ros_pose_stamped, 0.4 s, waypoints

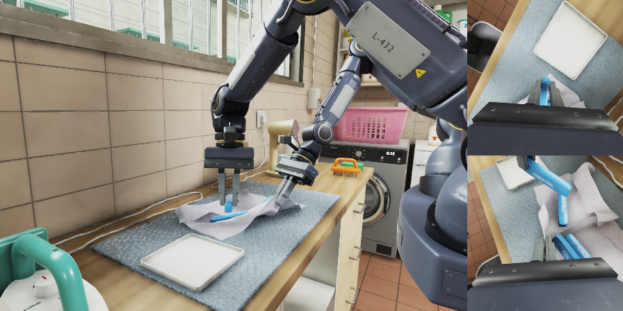R 462 3 54, 27 57 -78, 90 -43 0, 2. L 516 172 94, -9 17 -98, 89 45 -1, 17. Base. Camera 187 697 305, 51 -84 -17, -86 -52 1
right_pose: {position: {x: 0.4622, y: 0.0030, z: 0.0544}, orientation: {x: -0.797, y: -0.502, z: -0.284, w: 0.178}}
right_gripper: {position: 0.0019}
left_pose: {position: {x: 0.5157, y: 0.1723, z: 0.0944}, orientation: {x: -0.522, y: -0.847, z: -0.048, w: 0.083}}
left_gripper: {position: 0.0170}
base: {forward: 0.0000, left: 0.0000, turn_left: 0.000}

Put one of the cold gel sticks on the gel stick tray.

right_pose: {position: {x: 0.4541, y: -0.0061, z: 0.0473}, orientation: {x: -0.791, y: -0.533, z: -0.248, w: 0.168}}
right_gripper: {position: 0.0004}
left_pose: {position: {x: 0.5169, y: 0.1977, z: 0.0992}, orientation: {x: -0.583, y: -0.810, z: -0.040, w: 0.055}}
left_gripper: {position: 0.0100}
base: {forward: -0.0004, left: 0.0000, turn_left: 0.000}
